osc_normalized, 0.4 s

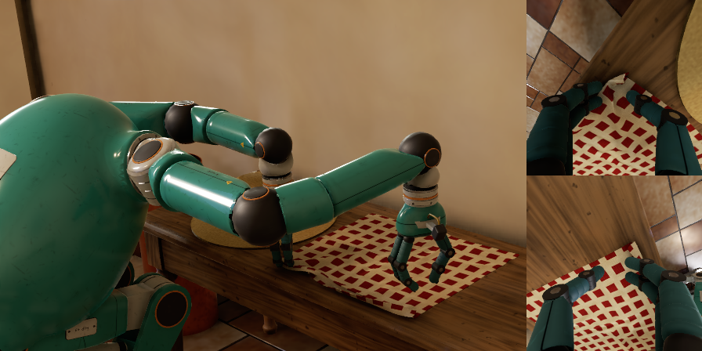R 379 -664 523, 0 -1 -100, -91 42 0, 28, tips 0 -22 145, 12 22 146, -12 23 146. L 351 -340 484, 2 -3 -100, 79 61 0, 32, tips 0 25 146, 12 -24 147, -12 -24 146. Camera -742 -1544 1243, 62 71 -34, 73 -68 -8

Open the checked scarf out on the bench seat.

[0.456, 0.038, 0.002, 0.005, 0.005, 0.459, 0.52, 0.000, -0.010, 0.006, 0.000, 0.006, 0.007, 0.000, 0.005, 0.007, -0.023, 0.003, 0.162, 0.000, 0.000, 0.000, 0.48, 0.000, 0.000, 0.000, 0.000, 0.000, 0.000, 0.000, 0.000, 0.000]
